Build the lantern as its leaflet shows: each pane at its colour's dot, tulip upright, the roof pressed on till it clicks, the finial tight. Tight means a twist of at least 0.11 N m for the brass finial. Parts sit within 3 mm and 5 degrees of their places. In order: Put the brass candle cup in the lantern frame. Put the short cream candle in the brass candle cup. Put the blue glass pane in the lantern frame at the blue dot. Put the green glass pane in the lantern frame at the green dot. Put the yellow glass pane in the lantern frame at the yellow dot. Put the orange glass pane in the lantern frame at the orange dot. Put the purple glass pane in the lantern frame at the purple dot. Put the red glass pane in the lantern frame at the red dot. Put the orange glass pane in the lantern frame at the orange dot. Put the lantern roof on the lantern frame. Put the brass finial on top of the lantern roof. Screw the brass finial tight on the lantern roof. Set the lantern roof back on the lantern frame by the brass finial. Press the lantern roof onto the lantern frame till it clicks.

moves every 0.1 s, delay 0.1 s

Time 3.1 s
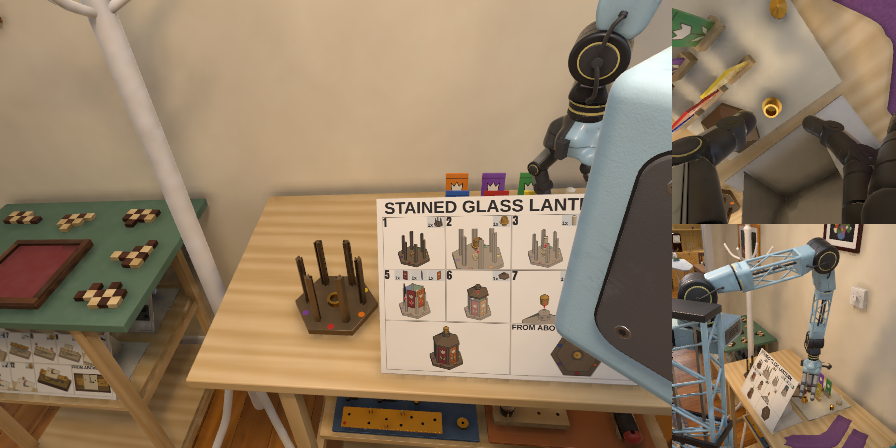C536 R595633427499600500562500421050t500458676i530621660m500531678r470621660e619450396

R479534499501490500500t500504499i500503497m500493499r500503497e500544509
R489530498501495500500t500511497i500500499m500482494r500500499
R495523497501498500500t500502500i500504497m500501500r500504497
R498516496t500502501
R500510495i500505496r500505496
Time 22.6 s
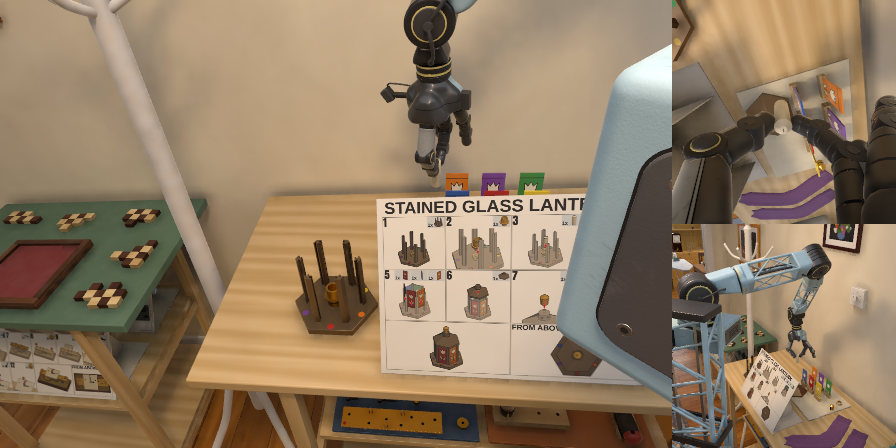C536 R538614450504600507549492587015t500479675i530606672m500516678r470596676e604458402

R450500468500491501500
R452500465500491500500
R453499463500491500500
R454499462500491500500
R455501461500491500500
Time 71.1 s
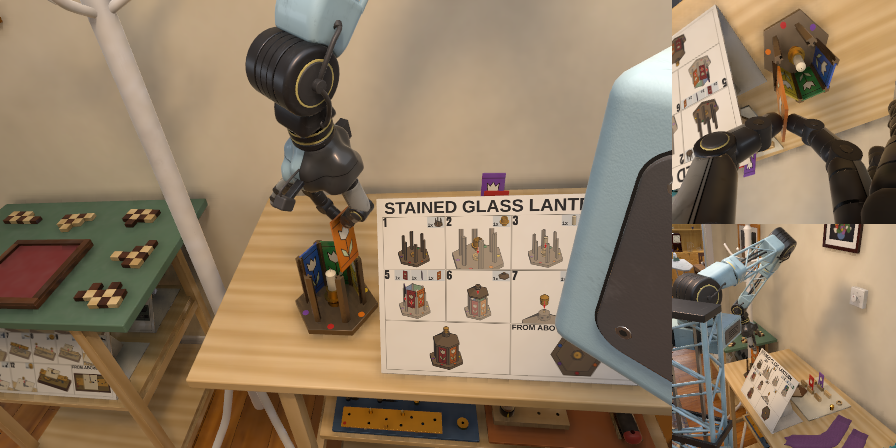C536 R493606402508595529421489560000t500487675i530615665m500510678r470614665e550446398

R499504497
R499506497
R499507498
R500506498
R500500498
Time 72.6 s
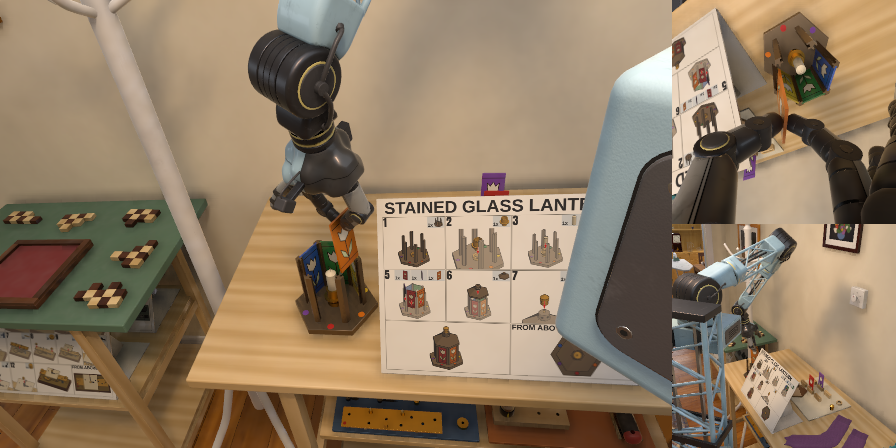C536 R493607402507596528421489560000t500487675i530615665m500510678r470614665e550446398

hold
R500502498
R501504498500501500500
R501505498500501501500
R501505498
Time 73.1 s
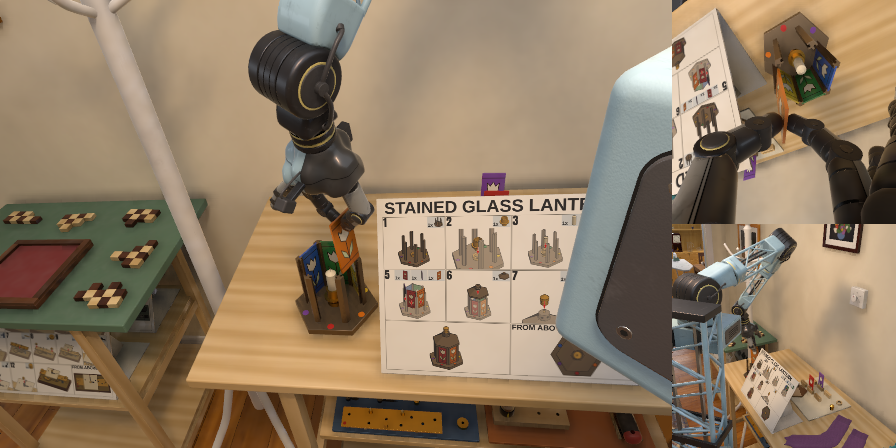C536 R493607402508596528421489561000t500487675i530615665m500510678r470614665e550447398

R500504498
hold
R500500498
hold
hold
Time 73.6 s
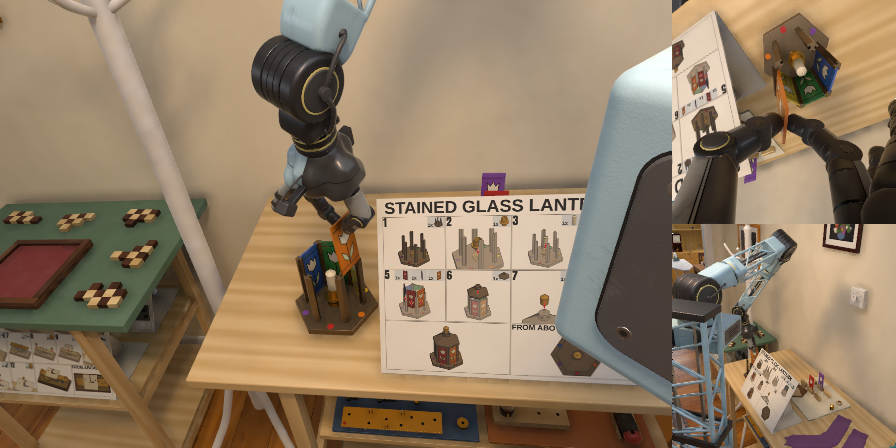C536 R493608402507596528422488561000t500487675i530615665m500510678r470614665e550448399

hold
hold
hold
R499510499
R499519499
R499528498500503499500
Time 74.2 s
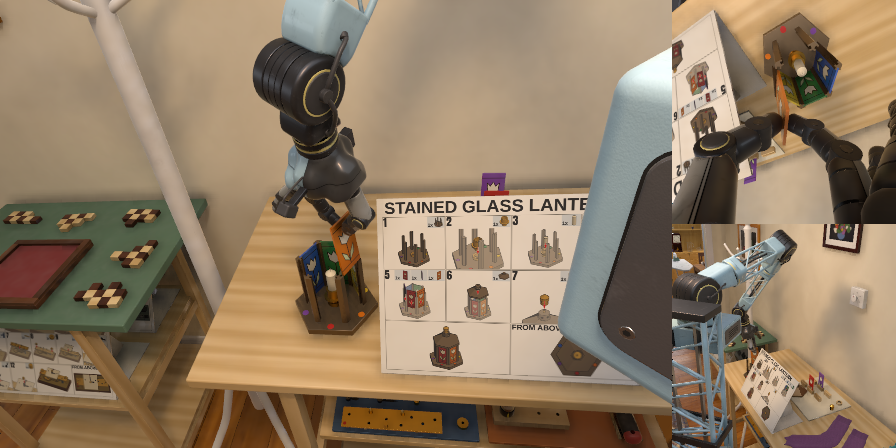C536 R493610402507596528422488561000t500487675i530615665m500510678r470614665e550448399

R500530498500507499500
R500531498500509500500e504533508
R500530497500510501500
R501530497501511500500
R500528498501510500500
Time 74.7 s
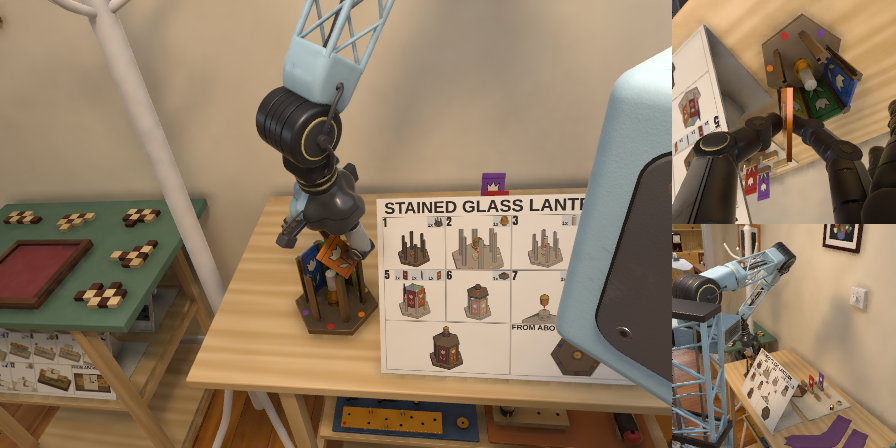C536 R493625402511596526431489571000t500487675i530615665m500510678r470614665e547462401

R499524498500508500500
R499519499500507500500t500501500r500501500
R500515499500505500500t500501500m500499500r500501500
R500512498500504500500t500499500m500499500r500499500e510513504
R500507498m500500499
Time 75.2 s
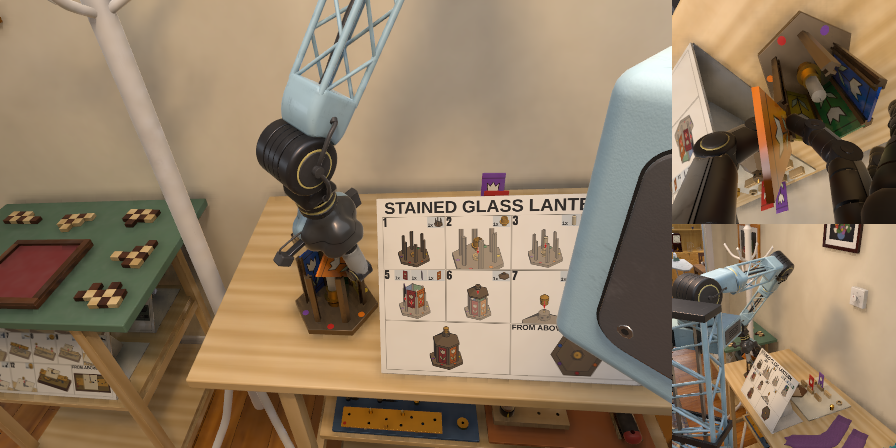C536 R493635402515596524440489579002t500487676i530615665m500512679r470616664e544473402

Rt500499500m500500499
Rt500498500m500501500
Rt500496500m500503500r500501500
Rt500494500i500503498m500507500r500504498
Ri500506495m500506500r500506496
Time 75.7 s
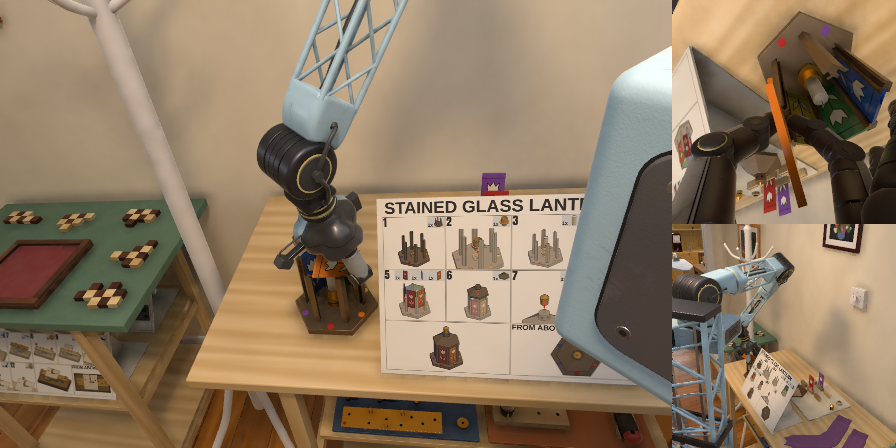C536 R493636402515596524441489580007t500484676i530615665m500514678r470615664e544475402

Ri500508494m500503500r500507495
Ri500506495r500506495
Ri500504497r500504496
Ri500502498
Rr500503497
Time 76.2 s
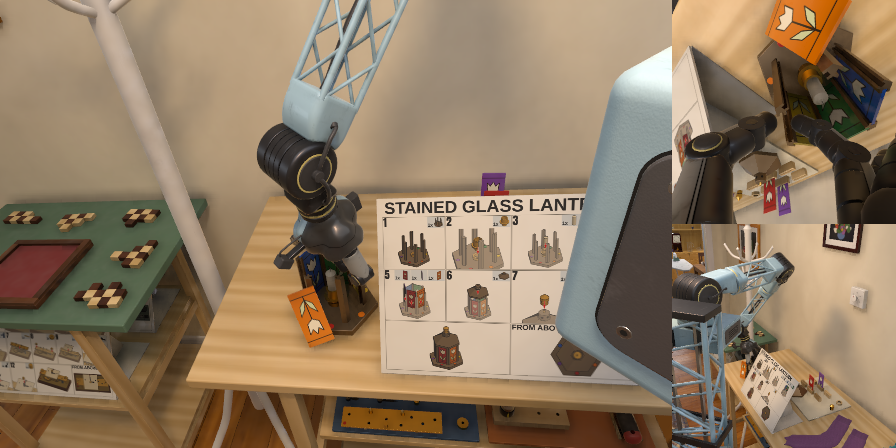C536 R493636402515596524441489580015t500480676i530624658m500518678r470621661e544475402

Rr500503497
Ri500503497r500503497
hold
Rr500506495
hold
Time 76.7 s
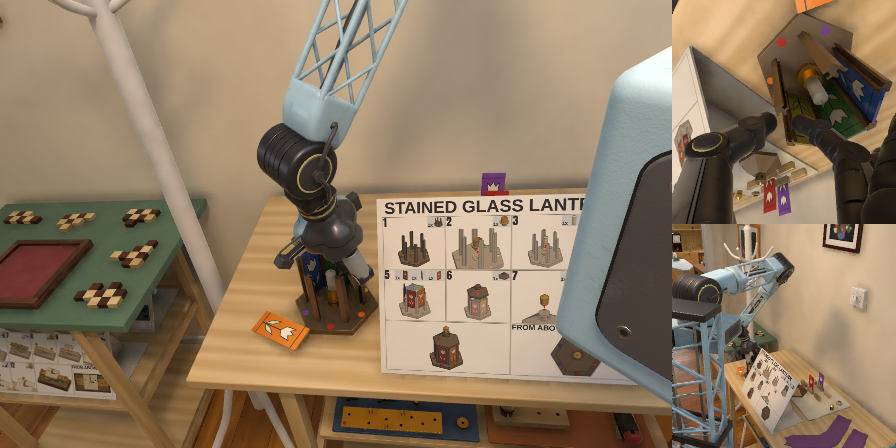C536 R493636402515596524441489580016t500480676i530622659m500518678r470618663e544475402

Rr500507493
Rr500503497
Rr500502498
R500497498
R500489499r500504496
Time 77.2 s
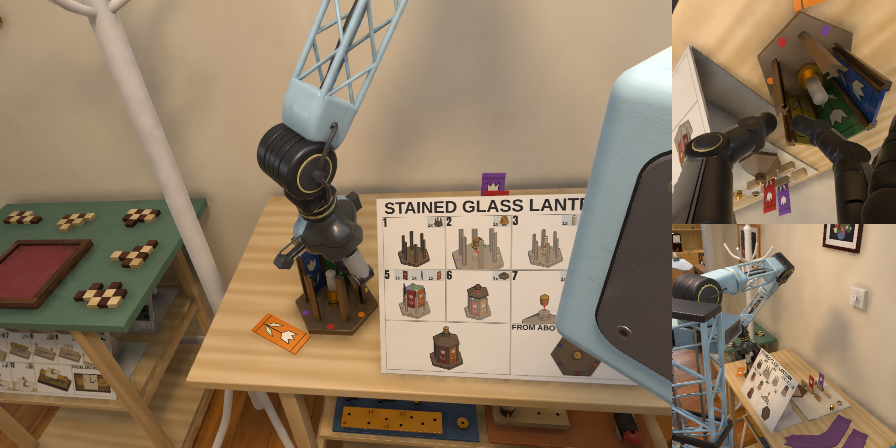C536 R493636402515596524441489580016t500480676i530622659m500518678r470622660e544475402

R497478498500502500500m500499500
R492468495498506500500
R482467489495512500500r500504496e511482501
R470479483492519500500e507499502
R461493478489525500500e502519503
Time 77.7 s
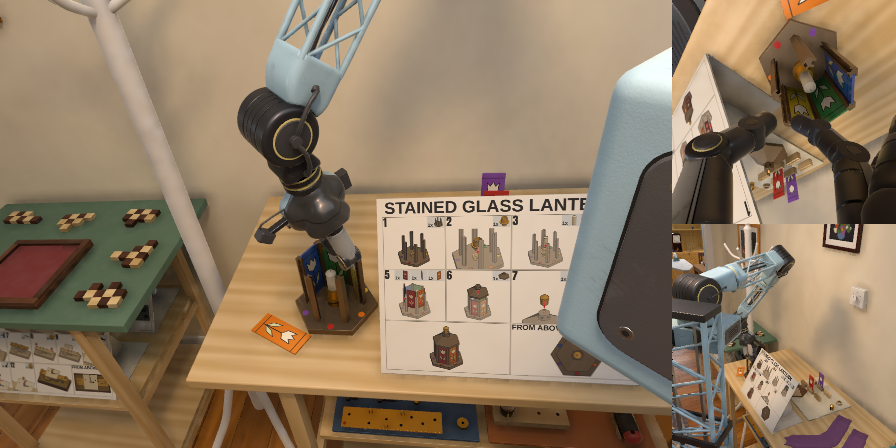C536 R488623399517597519451492587015t500480676i530622659m500518678r470622660e545466401

R457500477488528501500
R457501477488528503500
R459500477489528504500
R460500477489528505500
R459500477490528507500
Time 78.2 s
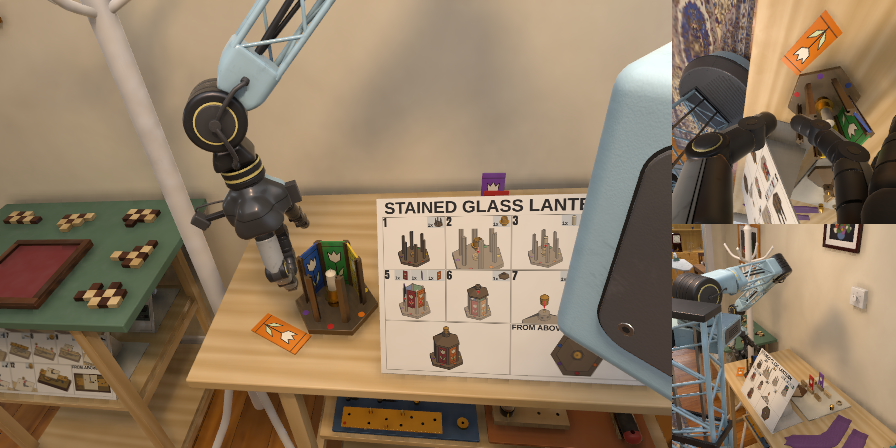C536 R467622388515598491497510600015t500480676i530622659m500517678r470622660e541476401

R459501477491528508500
R460501476491528509500
R461504476492527509500
R462510476493527510500
R467520479495524510500
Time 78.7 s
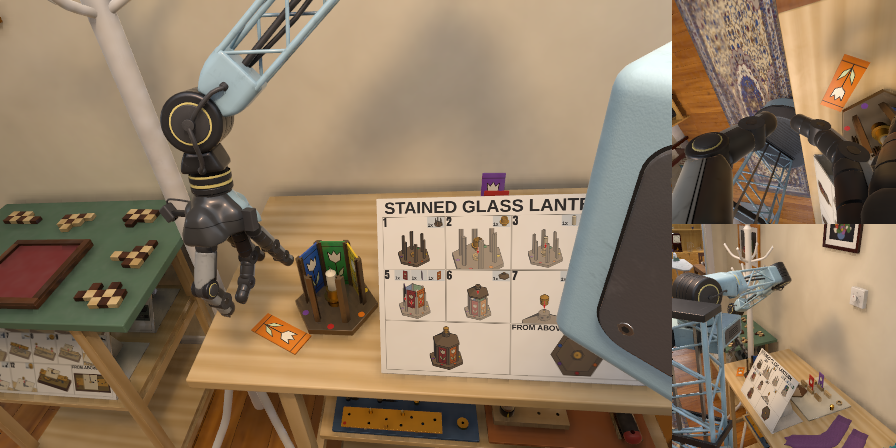C536 R446623376493596474541527587015t500480676i530622659m500517678r470622660e541486401

R480536485497515507500
R493548493499507504500
R499552497
R501548499
R501541498
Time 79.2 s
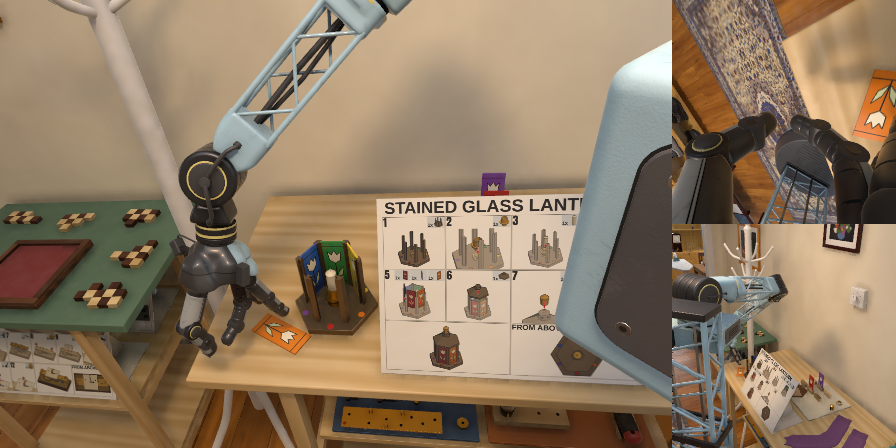C536 R438642372481594472555534576015t500480676i530622659m500517678r470622660e539501399

R501532499
R501523498
R501514498
R501507498
R500502499
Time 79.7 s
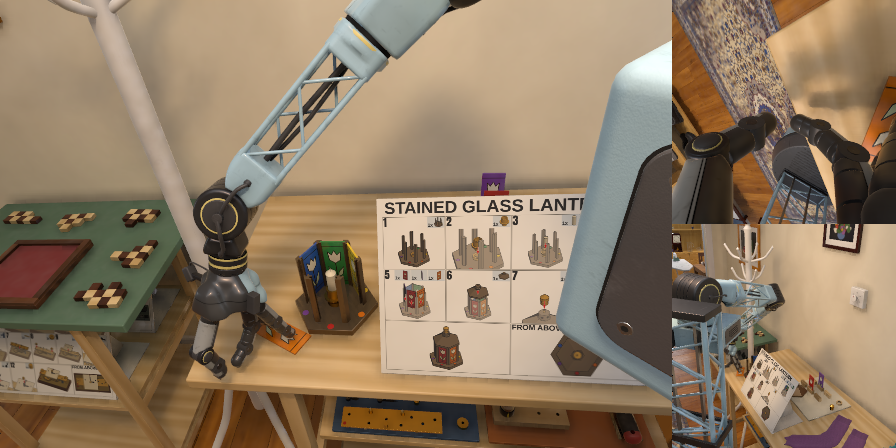C536 R438655372480594472554534577015t500480676i530622659m500517678r470622660e537513396

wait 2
R500501498
R500503498
R500504498
R500505498
R500505498
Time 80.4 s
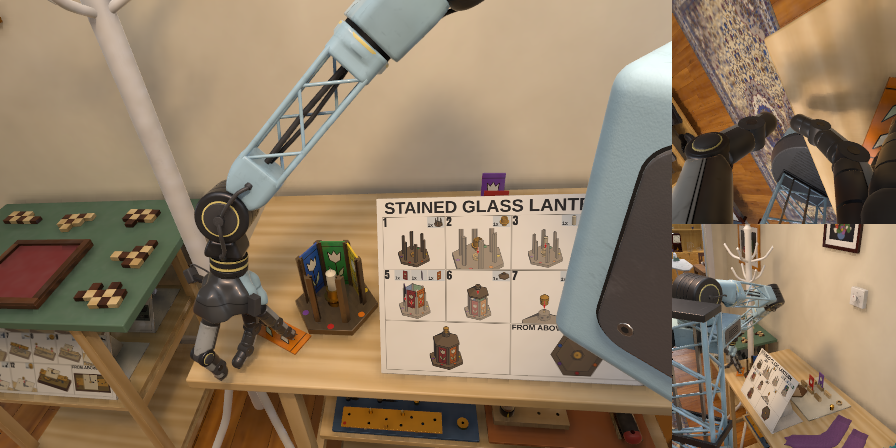C536 R438656372480594472554534577015t500480676i530622659m500517678r470622660e537514396

R500506498
R499505498
R499505498i500502498r500506495
R500500498i500502498
Ri500503497r500506494
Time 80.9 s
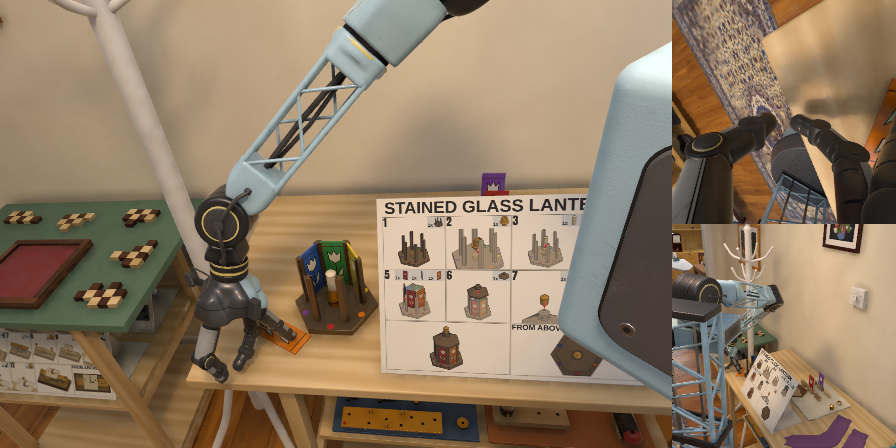C536 R438658372481594473555533577015t500480676i530623659m500517678r470624658e536515395

Rr500500499
Ri500504496r500498502
Ri500502498
Ri500503497
hold
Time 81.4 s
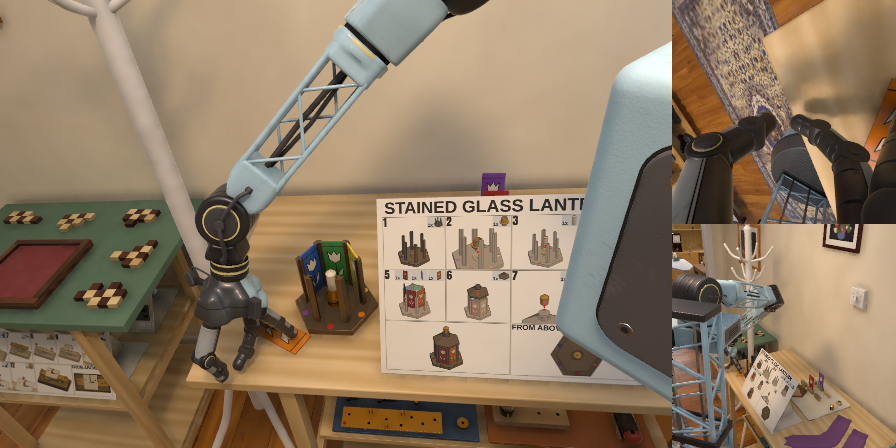C536 R438657372480594473554534577015t500480676i530622659m500517678r470626656e537515395

R500502499
R500503498i500504496
R500504498
Ri500504495
R500503499i500505495
R499503499
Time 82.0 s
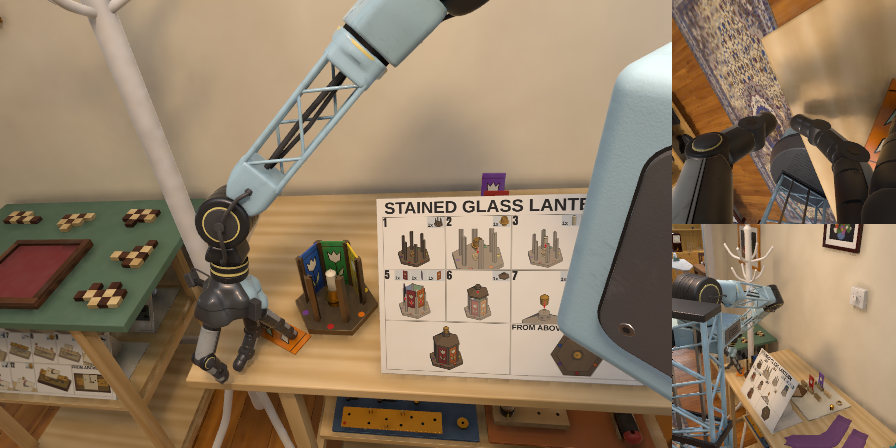C536 R438658372480594473555533577015t500480676i530623659m500517678r470625657e536515395

R498503498i500505494
R496503498i500505494
R494503498i500505494r500499500
R491503497i500505494r500499500
R489503496i500507492r500498501
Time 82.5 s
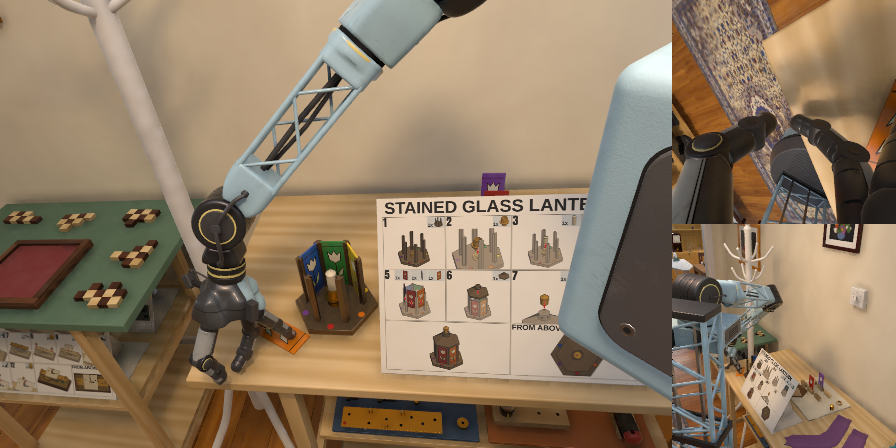C536 R437658371481595474555533577015t500480676i530625657m500517678r470626656e534515394

R487502496i500506493r500498502
R486502496i500505493
R485503496i500506492r500497503
R486503496i500507491r500497503
R487503496i500507491r500497503
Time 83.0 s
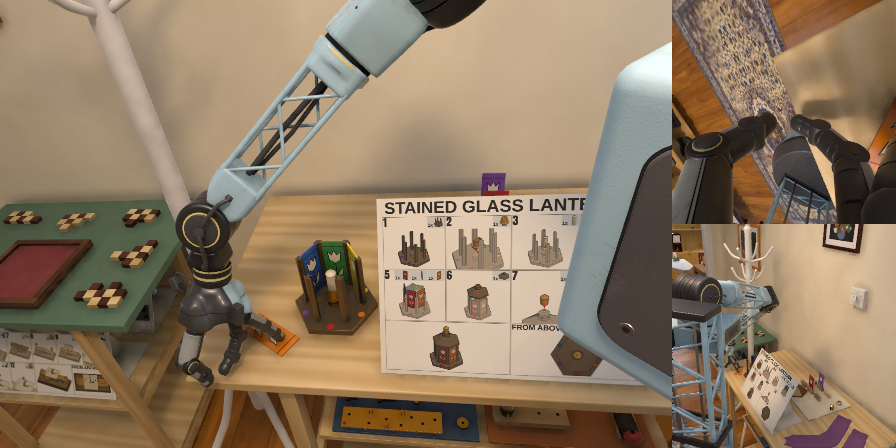C536 R431659371481595473555533577015t500480676i530628653m500517678r470627654e530517392

R489503496i500506491
R491503496i500506492r500495505
R493502497i500505493
R496502497r500492507
Ri500499501
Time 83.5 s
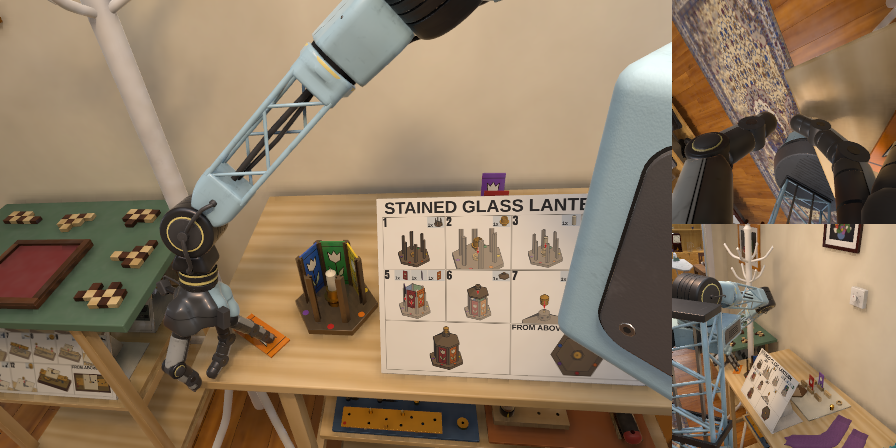C536 R426659370481595474555532577015t500480676i530632650m500517678r470629653e526519389

Ri500496504r500491508
Ri500496504
R499503497r500492508
R499502497r500492508
R499495497i500499501
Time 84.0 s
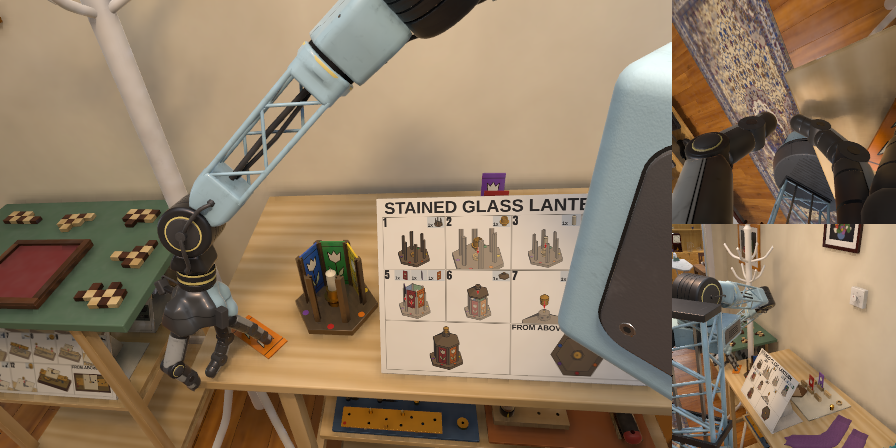C536 R426659370481595474555532577015t500480676i530627655m500517678r470626656e525519389

R499487497498500501500r500492507
R500482497503500498500i500500499
R500482498509500494500r500502498
R499486497512499492500i500503498r500508493
R498490497512500491500i500503497r500509492
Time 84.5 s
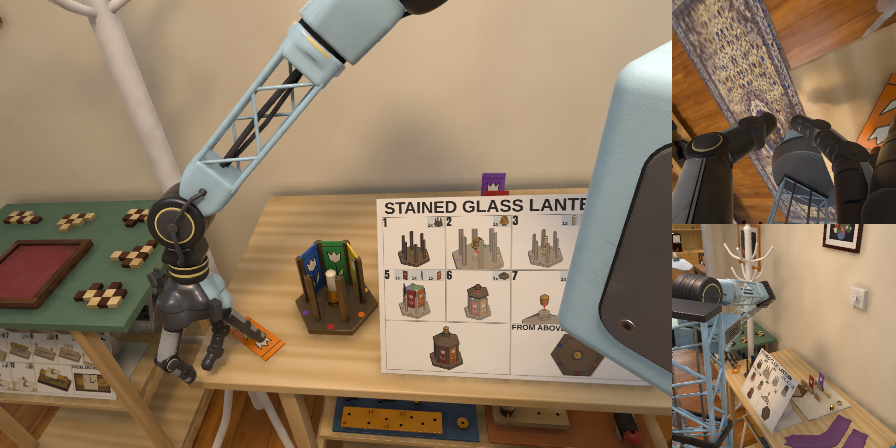C536 R426653370484596479556526578015t500480676i530622660m500517678r470616664e522510390

R499493497511500492500r500509492
R499493498510500493500r500505496
R500496498508500494500r500504496
R498497498505500496500r500501498
hold
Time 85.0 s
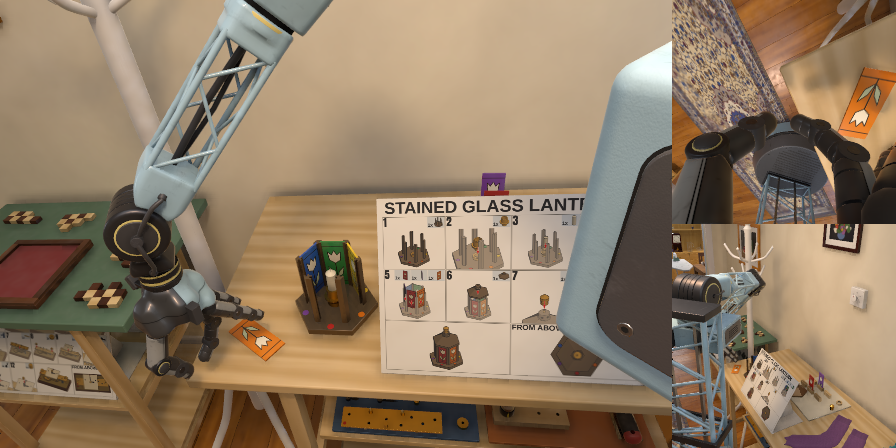C536 R425649369497600496558505581015t500480676i530624657m500517678r470624657e507499384

hold
R500500499501500500500r500501500
Rr500500501
Rr500500501
hold
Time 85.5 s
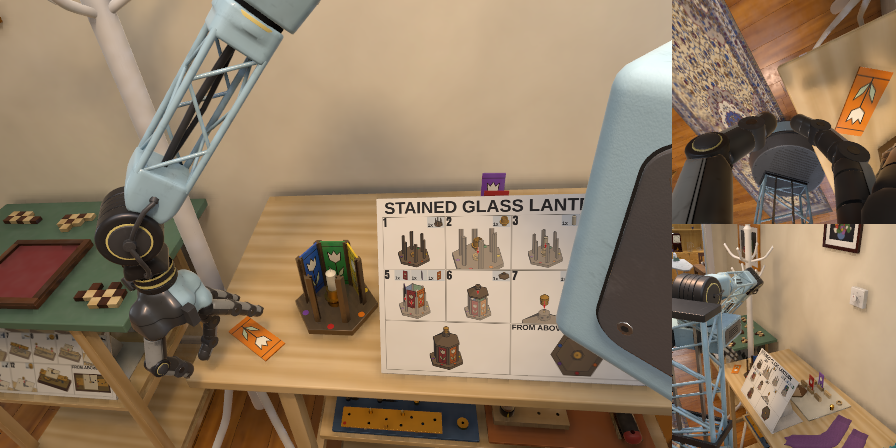C536 R425648370499600498558502581015t500480676i530624657m500517678r470626656e505498382

R500496499
R500487498r500501499
R502474499
R505463501
R514458508500499499500m500501500
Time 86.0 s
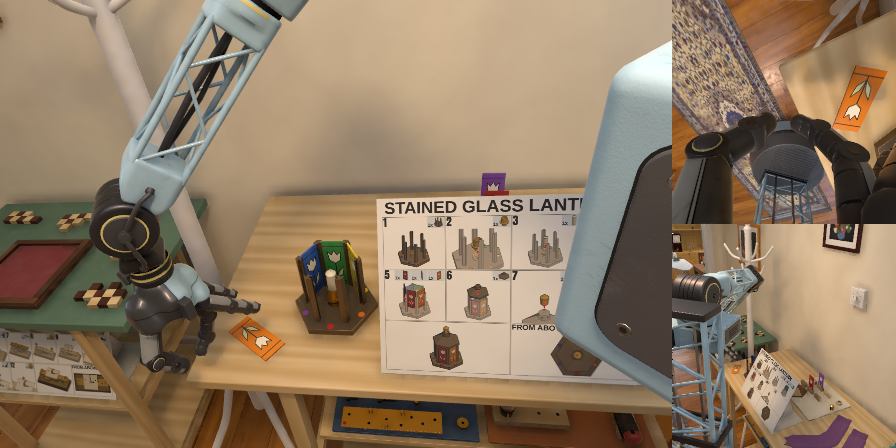C536 R426643369498600498558502581015t500480676i530624657m500517678r470623658e506493384

R526462517500497499500
R537472525500496499500
R544484530500497499500
R548494531501497499500
R548499531501496498500
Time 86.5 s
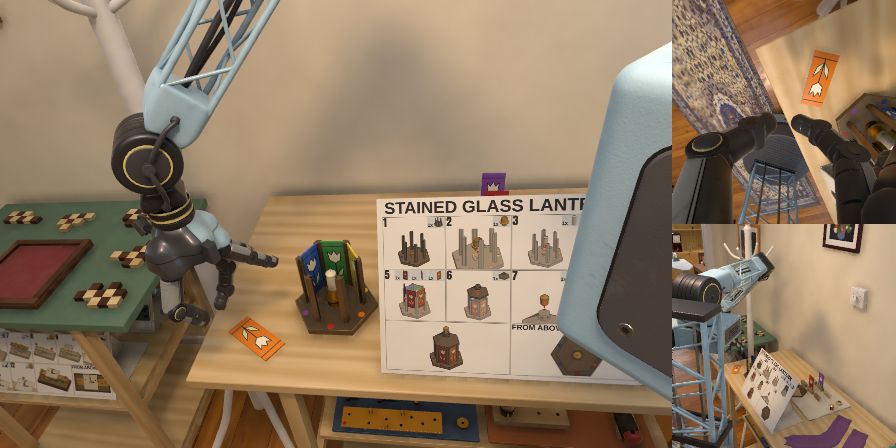C536 R440626379499600499555501584015t500480676i530624657m500518678r470623658e520476392

R548500531501496498500
R548500531501496499500
R549501531501496499500
R548501532501496499500
R547501533501496499500
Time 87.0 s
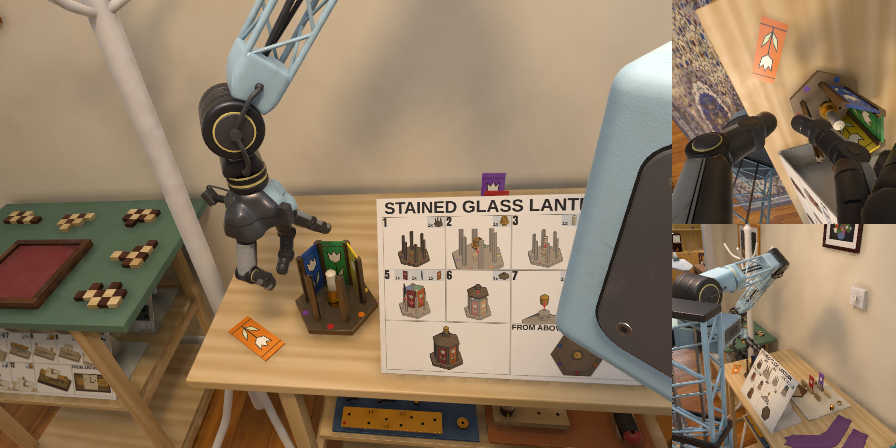C536 R465626395500600501549499587016t500480676i530624657m500518678r470623658e539470400

R547501531501497499500
R547501531501497499500
R547501531501496499500
R548502531501496499500
R548501532501496499500
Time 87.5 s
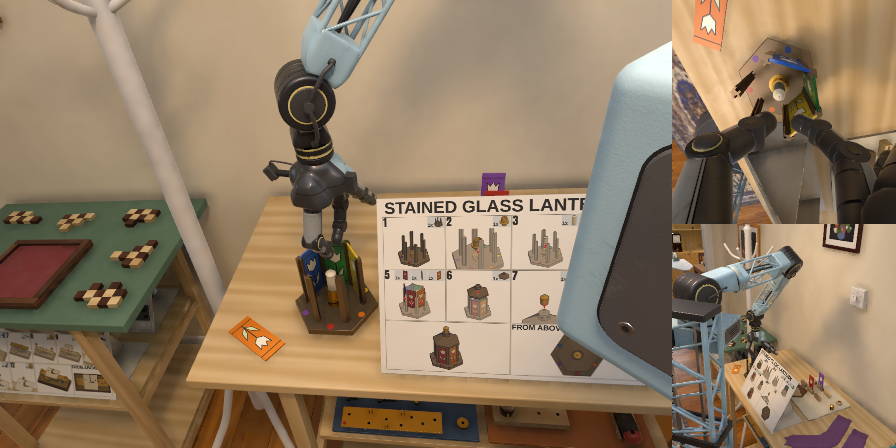C536 R489626412501600502543497590016t500480676i530624657m500518678r470623658e559466404

R548501532501497499500
R548500532501497499500
R548499531501496500500
R547498532502496500500
R547498532502496499500
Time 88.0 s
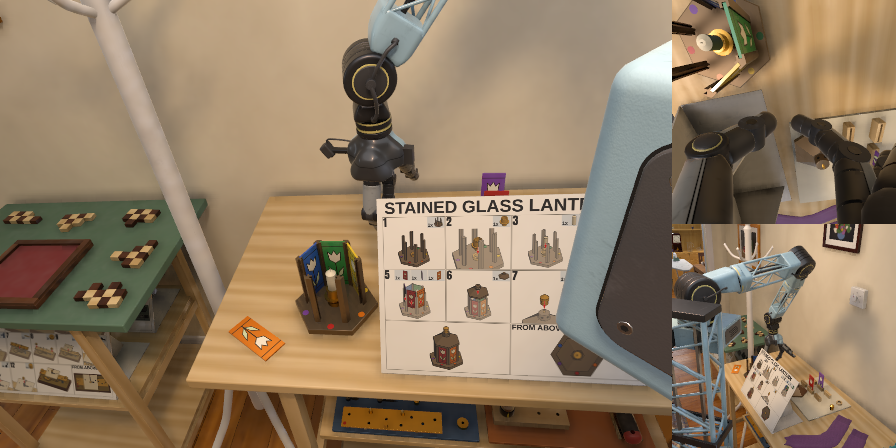C536 R514626429501600504536496593016t500480676i530624657m500518678r470623658e578463406

R547498532501496499500
R548499531501497499500
R548499531502497500500
R548499531502496500500
R547500532502496499500
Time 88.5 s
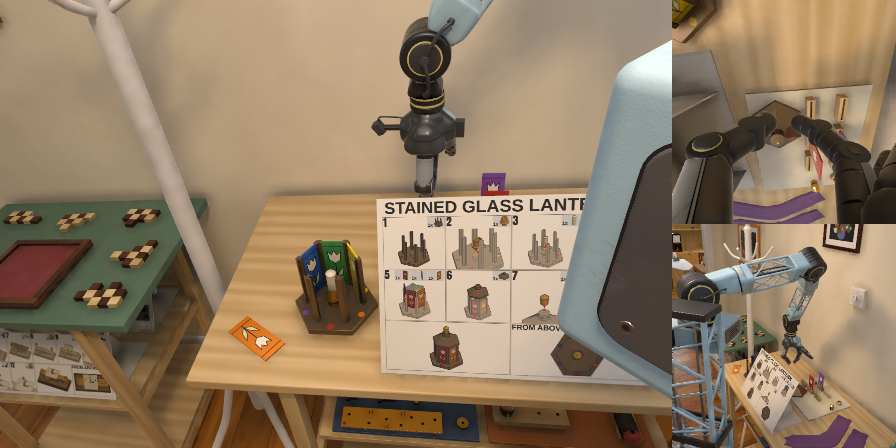C536 R538625446502600506530494595016t500480676i530624657m500518678r470623658e597463404

R547501531501497499500
R546501531501497500500
R545501530502496500500
R542502527
R536505523502497499500
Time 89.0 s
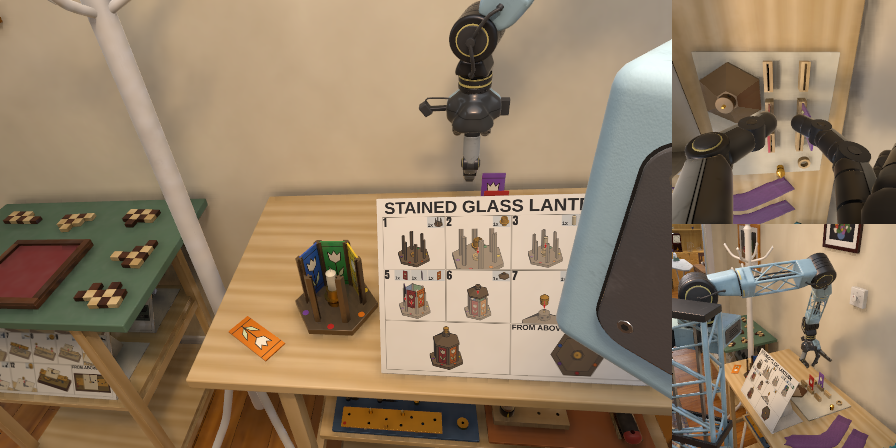C536 R562625462501600507523492597016t500480676i530624657m500518678r470623658e615467401

R529509517
R520512511501498500500
R511512506
R503509502
hold
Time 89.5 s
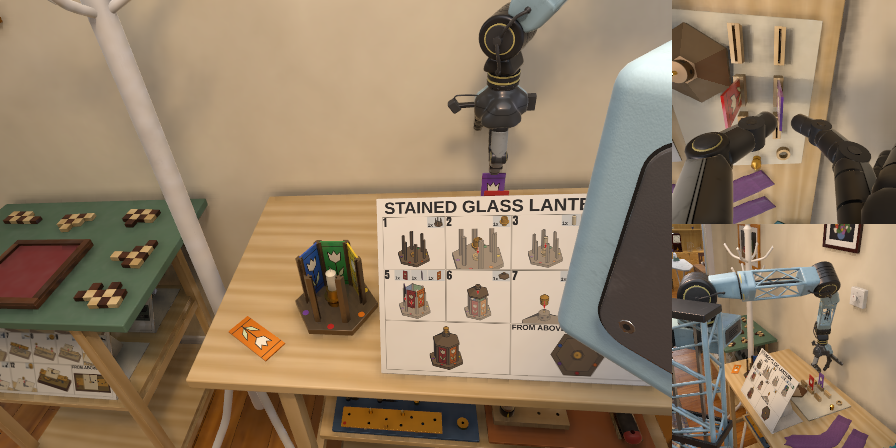C536 R576630471501600508520491598016t500480676i530624657m500518678r470623658e622474399

hold
R500499498
R500500498
hold
R499504498
